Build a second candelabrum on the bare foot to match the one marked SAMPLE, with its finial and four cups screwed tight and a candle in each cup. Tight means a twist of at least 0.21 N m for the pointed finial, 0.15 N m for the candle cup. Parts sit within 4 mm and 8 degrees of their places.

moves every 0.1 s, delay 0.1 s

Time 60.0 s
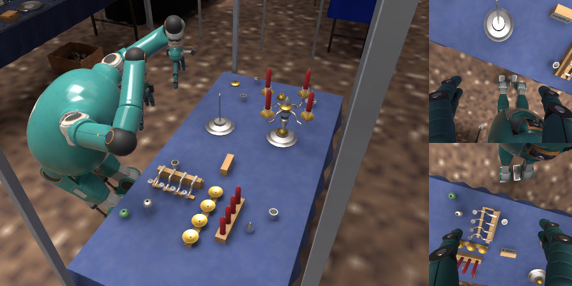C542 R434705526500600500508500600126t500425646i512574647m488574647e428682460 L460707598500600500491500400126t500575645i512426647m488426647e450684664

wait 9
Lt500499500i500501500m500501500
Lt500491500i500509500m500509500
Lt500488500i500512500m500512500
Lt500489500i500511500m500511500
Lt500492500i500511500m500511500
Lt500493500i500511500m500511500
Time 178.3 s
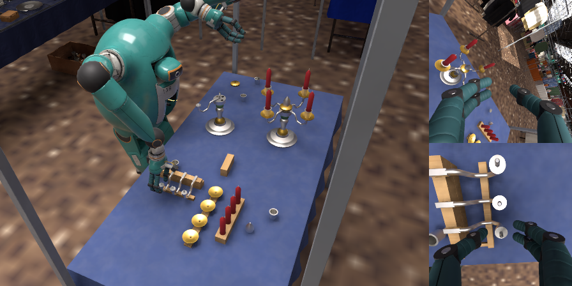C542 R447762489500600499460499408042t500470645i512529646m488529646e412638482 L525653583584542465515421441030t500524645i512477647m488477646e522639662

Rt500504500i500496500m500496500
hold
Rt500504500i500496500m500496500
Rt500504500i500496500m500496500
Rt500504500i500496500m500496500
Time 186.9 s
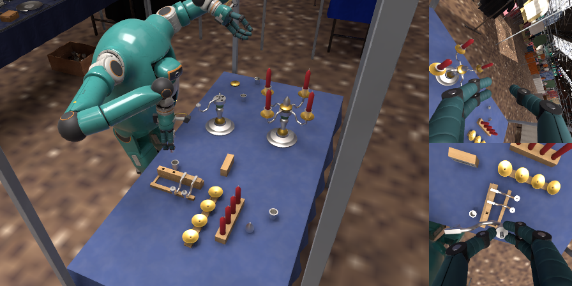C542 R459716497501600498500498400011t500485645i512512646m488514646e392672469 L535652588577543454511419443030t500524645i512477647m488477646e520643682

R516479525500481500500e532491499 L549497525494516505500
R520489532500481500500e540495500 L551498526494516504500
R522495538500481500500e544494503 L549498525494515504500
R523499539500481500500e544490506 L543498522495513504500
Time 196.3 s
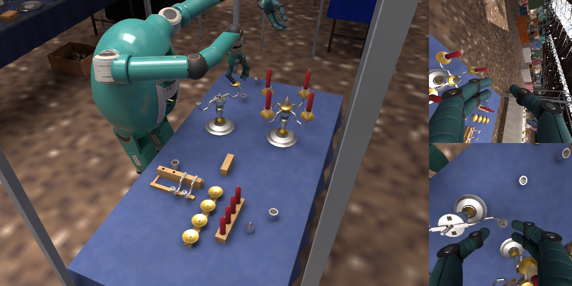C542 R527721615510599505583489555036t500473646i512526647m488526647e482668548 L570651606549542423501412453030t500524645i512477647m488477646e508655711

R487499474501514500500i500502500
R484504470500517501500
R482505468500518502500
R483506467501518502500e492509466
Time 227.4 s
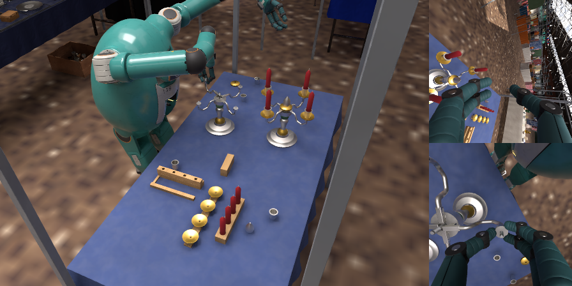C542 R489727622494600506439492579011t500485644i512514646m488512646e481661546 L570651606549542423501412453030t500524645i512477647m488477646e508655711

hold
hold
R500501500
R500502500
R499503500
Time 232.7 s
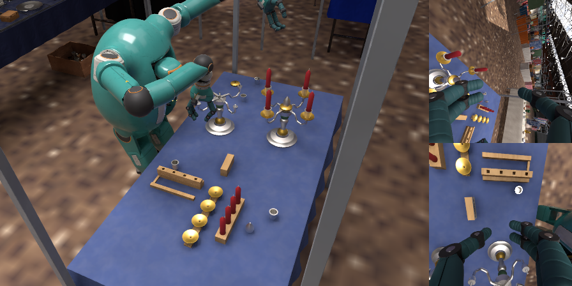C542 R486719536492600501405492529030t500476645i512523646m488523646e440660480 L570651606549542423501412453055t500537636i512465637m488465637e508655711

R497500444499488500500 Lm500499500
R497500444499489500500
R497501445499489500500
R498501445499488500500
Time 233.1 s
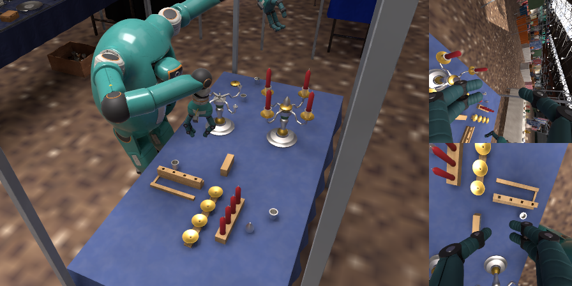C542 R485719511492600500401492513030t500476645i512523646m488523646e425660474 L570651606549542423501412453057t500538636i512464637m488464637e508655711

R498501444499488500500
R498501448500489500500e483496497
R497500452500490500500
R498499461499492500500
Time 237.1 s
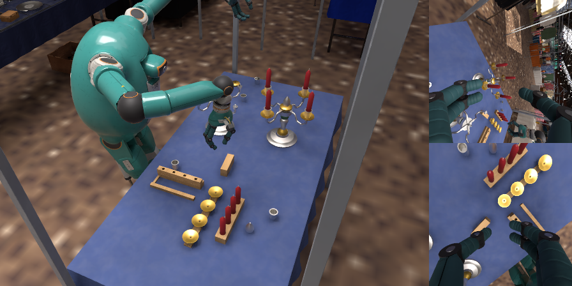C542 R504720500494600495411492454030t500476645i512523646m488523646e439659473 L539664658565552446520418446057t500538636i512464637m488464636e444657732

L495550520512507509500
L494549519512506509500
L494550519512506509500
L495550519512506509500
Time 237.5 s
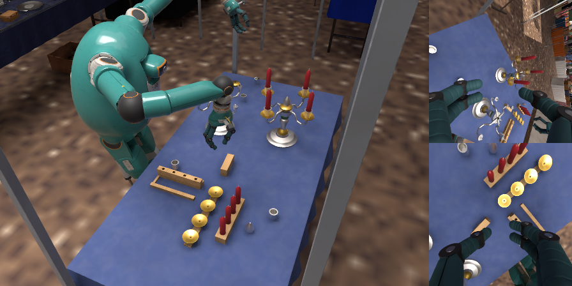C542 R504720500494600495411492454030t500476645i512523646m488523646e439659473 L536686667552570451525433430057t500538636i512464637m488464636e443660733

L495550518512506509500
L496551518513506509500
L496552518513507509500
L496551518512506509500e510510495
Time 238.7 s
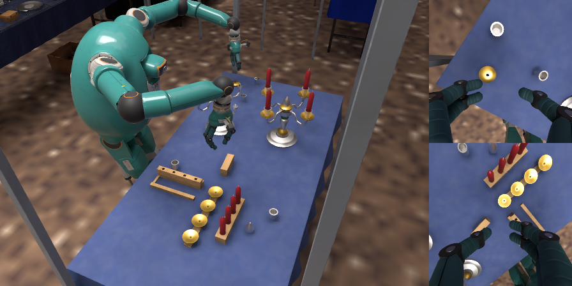C542 R504720501494600495411492454030t500476645i512523646m488523646e439659473 L529751692509599489517488402057t500538636i512464637m488464636e456679726

L498528511507503504500
L498522509505502503500
L498515506504502503500
L498510504
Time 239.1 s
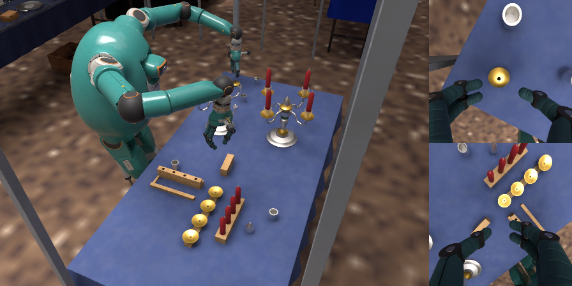C542 R504720500494600495411492454030t500476645i512523646m488523646e439659473 L528762696502600497513497401057t500538636i512464637m488464636e459684723

L499505501
L500503500501500500500
L500501500
hold
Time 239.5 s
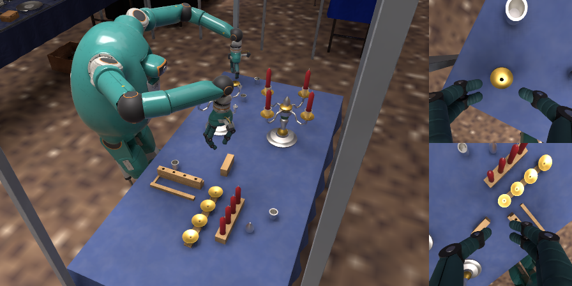C542 R504720500494600495411492454030t500476645i512523646m488523646e439659473 L528765697501600500512500401057t500538636i512464637m488464636e460685722

hold
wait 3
L500498500
hold
hold
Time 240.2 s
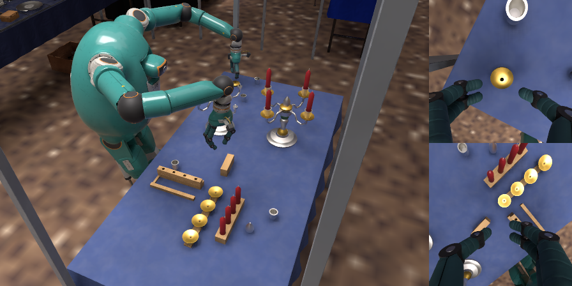C542 R504720500494600495411492454030t500476645i512523646m488523646e439659473 L528765697501600500512500401057t500538636i512464637m488464636e460685722

hold
L500506499
L500513498
L499521498
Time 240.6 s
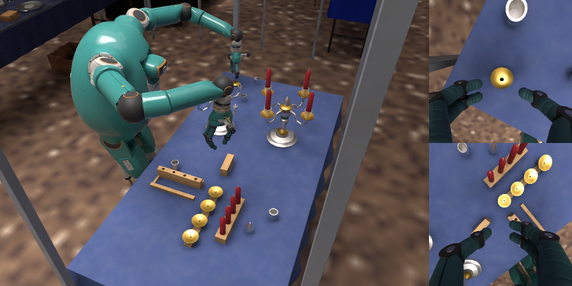C542 R504720500494600495411492454030t500476645i512523646m488523646e439659473 L528765697501600500512500401057t500538636i512464637m488464636e460686722

L500526498500501500500
L500524498
L501518499500500500500
L501513499
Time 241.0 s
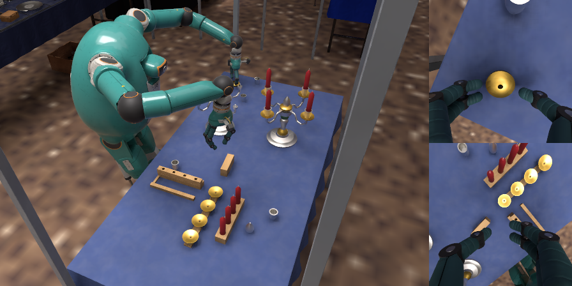C542 R504720500494600495411492454030t500476645i512523646m488523646e439659473 L527775696500600500511500401057t500538636i512464637m488464636e461691719

L500510500
L500507500
hold
L500506500t500498498i500504494m500504494
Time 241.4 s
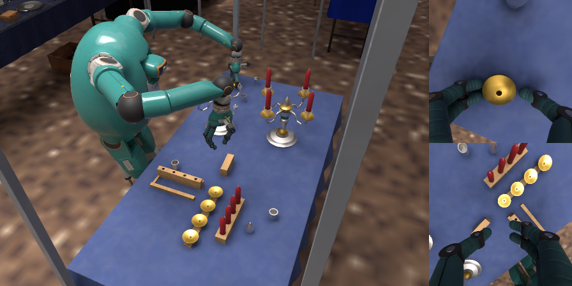C542 R504720500494600495411492454030t500476645i512523646m488523646e439659473 L528779696500600500511500401057t500537635i512464636m488464636e462693718

Lt500495494i500505494m500505494
Lt500495495i500505495m500505495
Li500498502m500499502
Lt500499502i500501500m500501500
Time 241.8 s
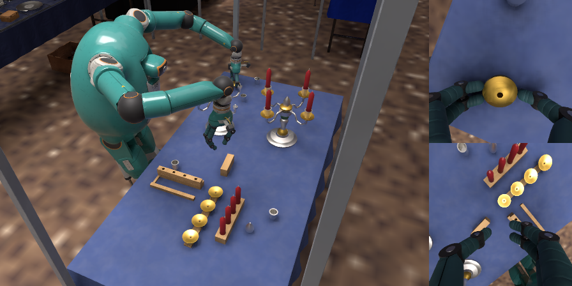C542 R504720500494600495411492454030t500476645i512523646m488523646e439660473 L528780696500600500511500401049t500534630i512468631m488468631e462694718

L499500501t500496503i500505498m500505498
L499501501t500489501i500511496m500511496
Lt500484497i500514495m500514495
L499501501t500484496i500512496m500512496
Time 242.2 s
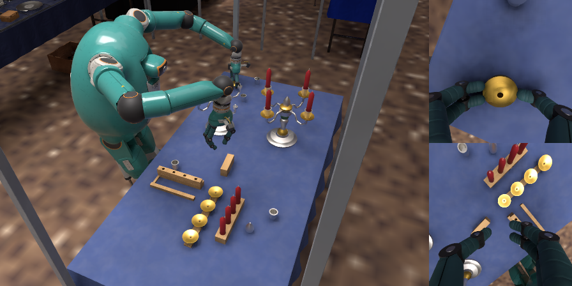C542 R504720500494600495411492454030t500476645i512523646m488523646e439659473 L528780696500600500511500401046t500533632i512470630m488470630e462693718

Lt500484492i500514495m500514495
L499500501
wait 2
L500499500
L500497500
L500493500
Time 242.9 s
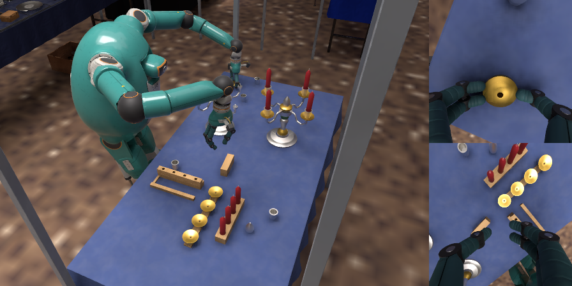C542 R504720500494600495411492454030t500476645i512523646m488523646e439659473 L528780696500600500511500401045t500532631i512470630m488470630e462693718

L501489501
L501485500
L500482500
L500484500
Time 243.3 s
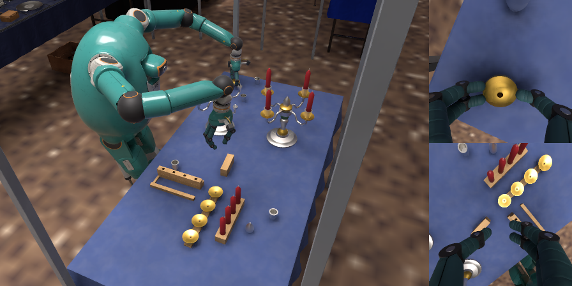C542 R504720501494600495411492454030t500476645i512523646m488523646e439659473 L528776696500600500511500401045t500532631i512470631m488470631e461691719

L500489500
L500495500
L501497500
hold
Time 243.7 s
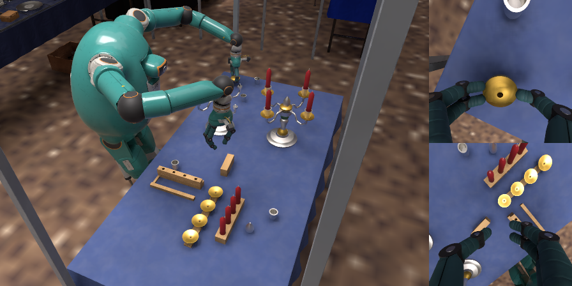C542 R504720500494600495411492454030t500476645i512523646m488523646e439659473 L528771696500600500511500401045t500532631i512470631m488470631e461689720

hold
hold
L499495497
L497488493
L496475487
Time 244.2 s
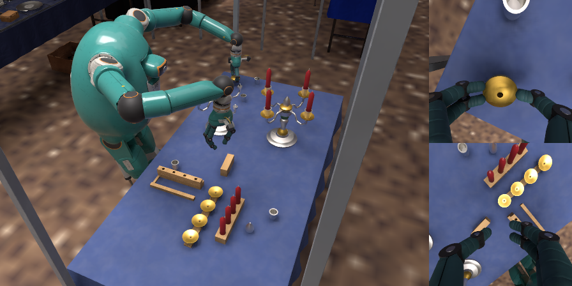C542 R504720501494600495411492454030t500476645i512523646m488523646e439659473 L528770696500600500511500401045t500532631i512470631m488470631e461688720

L495465481
L494457477
L492454476500501500500
L492454476
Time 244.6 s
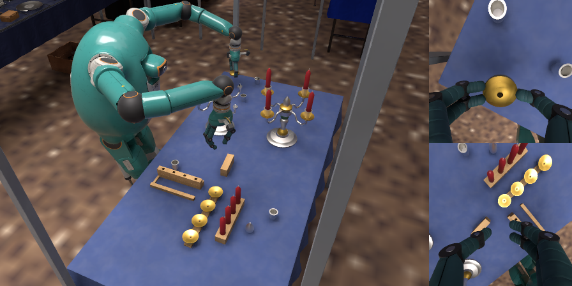C542 R504720500494600495411492454030t500476645i512523646m488523646e439659473 L526756688501600500511500401045t500531631i512470631m488470631e461682722

L491455476
L490455474e505479497
L490457473500501501500e506480495
L489464468
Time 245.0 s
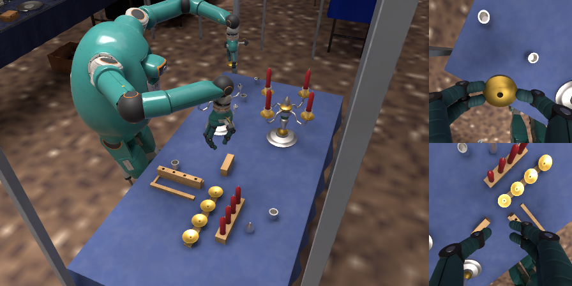C542 R504720501494600495411492454030t500476645i512523646m488523646e439659473 L522736677501600500510500401045t500531631i512470631m488470631e462673722

L488473462
L485485456500500500500
L484494452500501500500
L484499451
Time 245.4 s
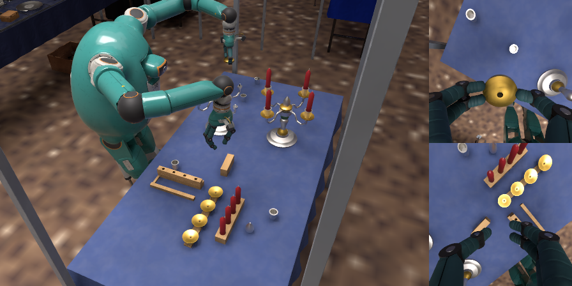C542 R504720501494600495411492454030t500476645i512523646m488523646e439659473 L516724661501600500509500400045t500531631i512470631m488470631e466669717

L484500450
L485499449500500500500
L485499449
L484499449500501500500
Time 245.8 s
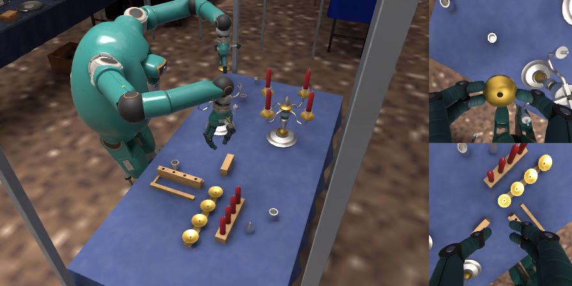C542 R504720500494600495411492454030t500476645i512523646m488523646e439659473 L510724639501600501509501400045t500531631i512470631m488470631e476671706

L484498449
L485497451
L486497455500501500500
L488497461
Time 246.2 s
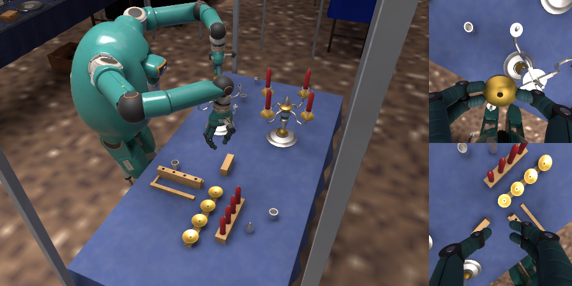C542 R504720500494600495411492454030t500476645i512523646m488523646e439659473 L503724617501600501508501400045t500531631i512470631m488470631e484672689

L489498467
L491499473
L493499479
L496499486t500484492i500513496m500513496
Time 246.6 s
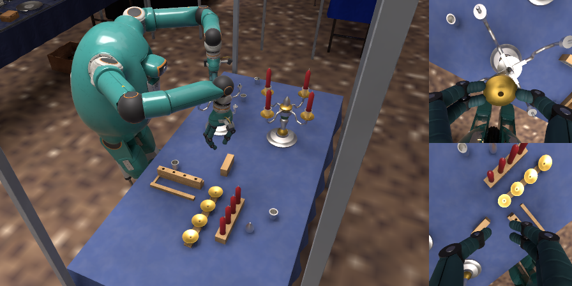C542 R504720500494600495411492454030t500476645i512523646m488523646e439659473 L498723602501600502507501400044t500532631i512470631m488470631e487672676

L498499492
L499499496
L500499498500500499500
hold
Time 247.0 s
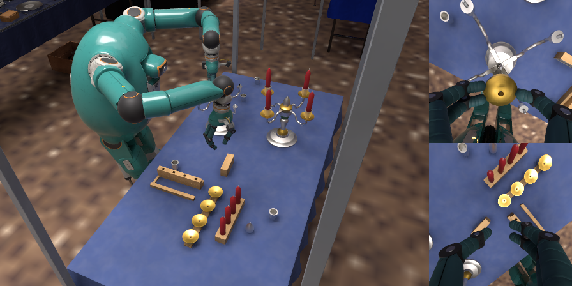C542 R504720500494600495411492454030t500476645i512523646m488523646e439659473 L497723598501600501507501400044t500532631i512470631m488470631e488672671

hold
hold
L506502501499500500500
L513505502497500500500
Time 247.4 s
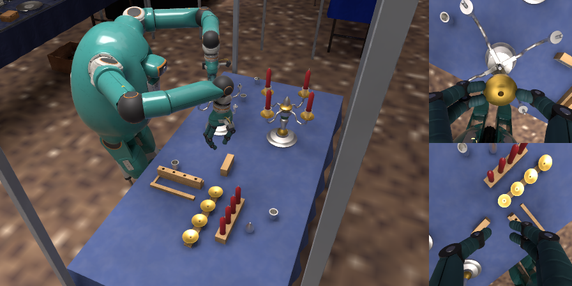C542 R504720500494600495411492454030t500476645i512523646m488523646e439659473 L497723598502600501507501400044t500532631i512470631m488470631e488671671

L518508504496500500500
L518509504496500500500
L512507502
L505504500
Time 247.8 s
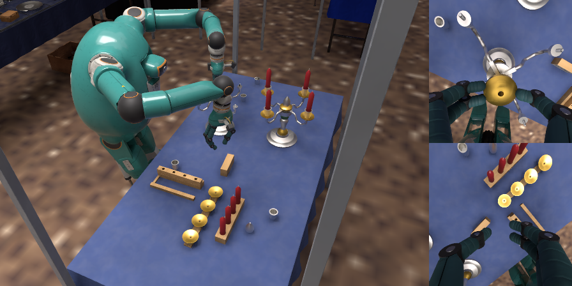C542 R504720501494600495411492454030t500476645i512523646m488523646e439659473 L504726599502600496507496400044t500532631i512470631m488470631e488674674

L501502500
hold
hold
hold
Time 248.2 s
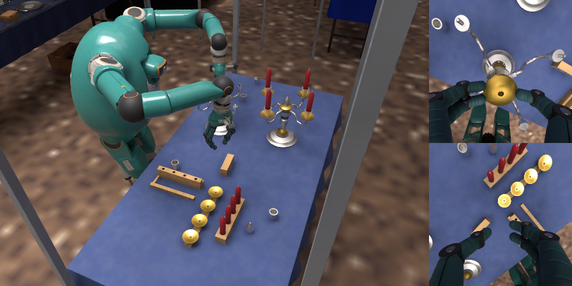C542 R504720500494600495411492454030t500476645i512523646m488523646e439659473 L505728599502600496507496400044t500532631i512470631m488470631e487675674

L499500500499500500500
L499501500
L499502500
L499503500500500499500
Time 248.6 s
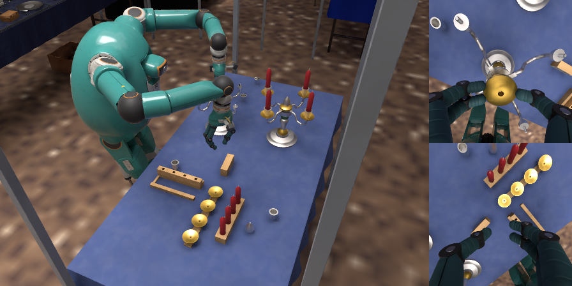C542 R504720500494600495411492454030t500476645i512523646m488523646e439659473 L505728599502600495507495400044t500532631i512470631m488470631e487675675

L499504500
L500504500
L500503500t500484491
L500502500
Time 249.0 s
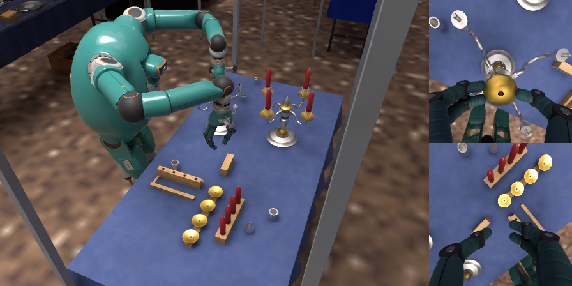C542 R504720500494600495411492454030t500476645i512523646m488523646e439659473 L505730599503600495507495400044t500532631i512470631m488470631e487676675

hold
L500501501
hold
hold
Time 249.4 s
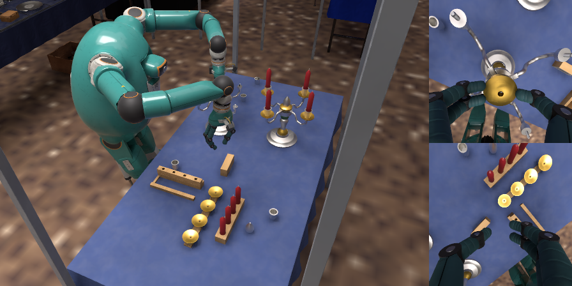C542 R504720500494600495411492454030t500476645i512523646m488523646e439659473 L505731599503600495507495400044t500532631i512470631m488470631e487677675

L500499500
hold
L500500500
L500503500
L500506501
L500508501500500501500
L500509500
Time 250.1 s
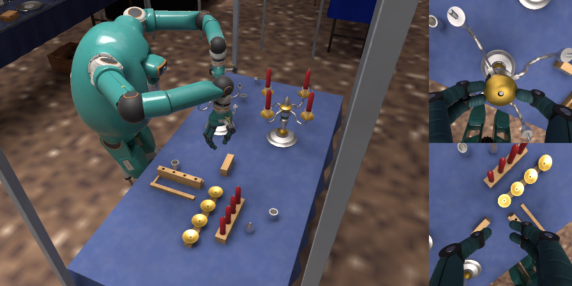C542 R504720500494600495411492454030t500476645i512523646m488523646e439659473 L505732599503600495507495400044t500532631i512470631m488470631e487678675

L500506500
L500503500t500487494i500510497m500510497
Lt500496498i500503499m500503499
Lt500501501i500499500m500499500
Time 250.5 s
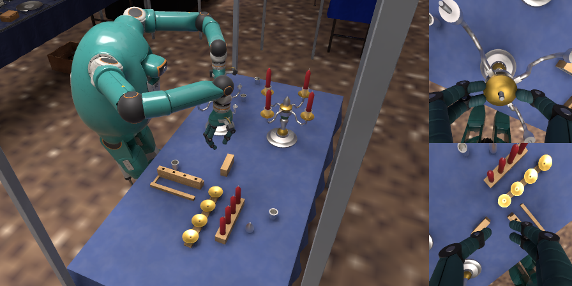C542 R504720500494600495411492454030t500476645i512523646m488523646e439659473 L505735599502600495507495400044t500532631i512470631m488470631e487679675

L500501500t500502503i500498500m500498500
Lt500503505i500496501m500496501
Lt500504506i500495503m500495503
Li500496503
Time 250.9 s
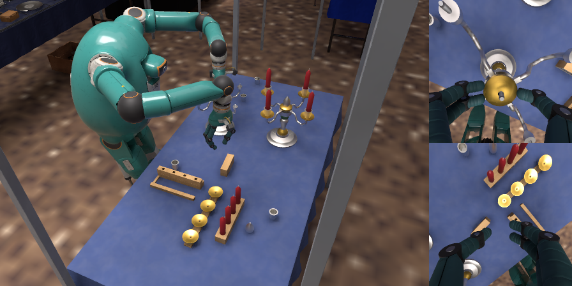C542 R504720500494600495411492454030t500476645i512523646m488523646e439659473 L505735599502600495507495400050t500535635i512468632m488468632e487679675

hold
Lt500498499i500499502m500498503
Lt500499499m500497503
Lt500499498
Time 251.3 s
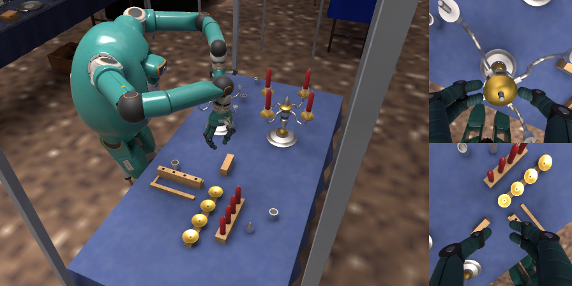C542 R504720500494600495411492454030t500476645i512523646m488523646e439659473 L505735599502600495507495400053t500535637i512464635m488466634e487679675

hold
Lm500496502
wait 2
Rt500491500i500509500m500509500 L500496501m500496502
Rt500487500i500513500m500513500 L499489501m500495502
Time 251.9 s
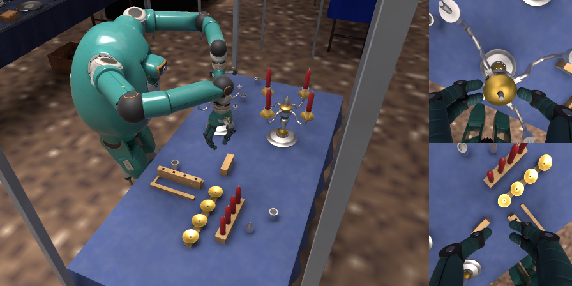C542 R504720500494600495411492454030t500476645i512523646m488523646e439659473 L505735599502600495507495400053t500535636i512464635m488466635e487679675

L500478501t500501500i500499501m500497502
L500469501t500500498i500504495m500505495
L501461503t500490494i500512495m500514494
L503456507
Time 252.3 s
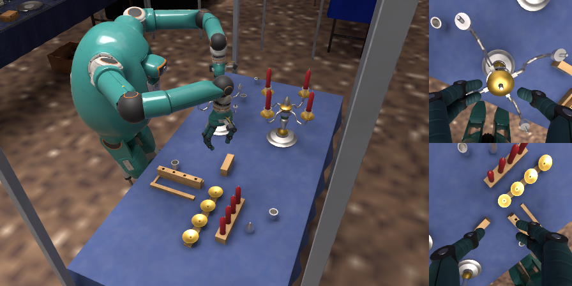C542 R504720500494600495411492454054t500464645i512535647m488535646e439659473 L505726600502600495507495400055t500535635i512465635m488462637e487674676

L506459516i500509498m500510497
L510466525501500500500
L514479537
L516490546501500501500t500499500
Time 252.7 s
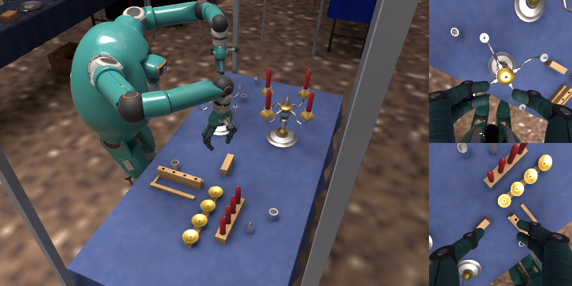C542 R504720500494600495411492454055t500463645i512536647m488535646e439659473 L507709606502600495507495400032t500525629i512476631m488476631e486665680

L518498552
L519501553t500499500
L521501553501500500500
L521500552
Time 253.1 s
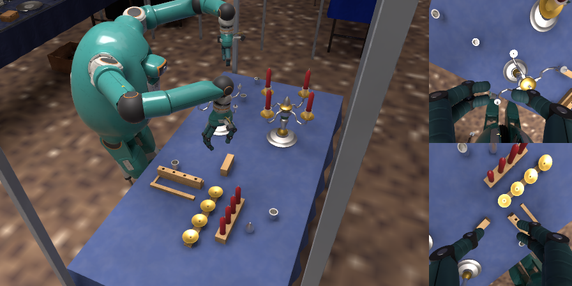C542 R504720500494600495411492454055t500463645i512536647m488535646e439659473 L515707628501600496507496400031t500525629i512477630m488477630e481664695

L521500550501500500500
L522501550
L521501551501500500500
L520500551
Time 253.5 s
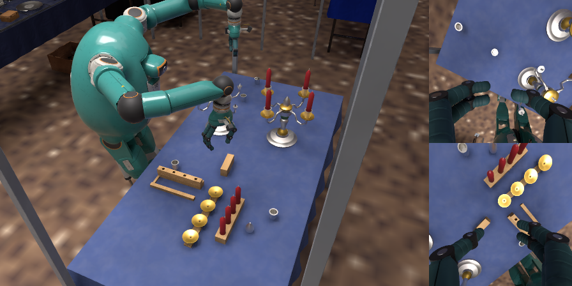C542 R504720500494600495411492454055t500463645i512536647m488535646e439659473 L524707650501600497507497400030t500524629i512477630m488477630e475664707

L519499550501500500500
L519500550
L519503548502500500500
L519508545
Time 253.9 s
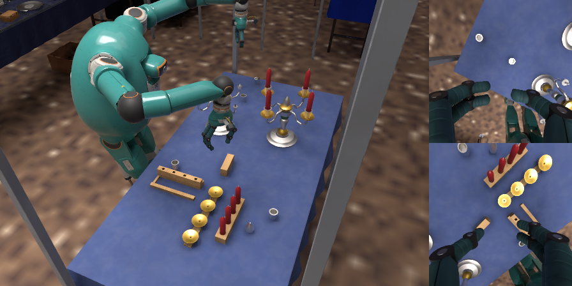C542 R504720500494600495411492454055t500463645i512536647m488535646e439659473 L532707673501600497507497400030t500524629i512477630m488477630e470664713

L515520536
L510532525
L506539516501500500500
L503539508
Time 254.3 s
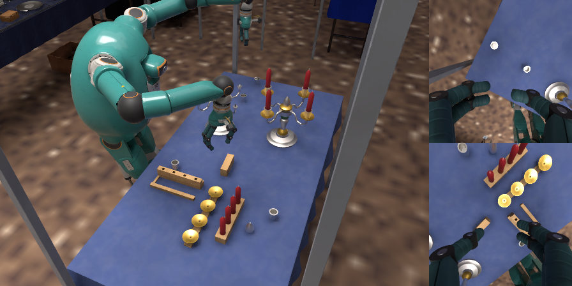C542 R504720500494600495411492454055t500463645i512536647m488535646e439659473 L539715689500600499507499400030t500524629i512477630m488477630e469667714

L502530504
L501519503
L501508501
L500503500
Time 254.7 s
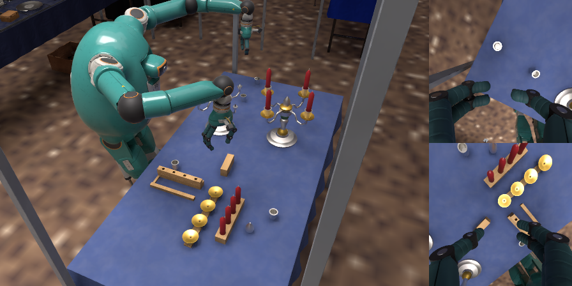C542 R504720500494600495411492454055t500463645i512536647m488535646e439659473 L540728692500600499507499400030t500524629i512477630m488477630e469672715

hold
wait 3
R500498500
hold
R500498499
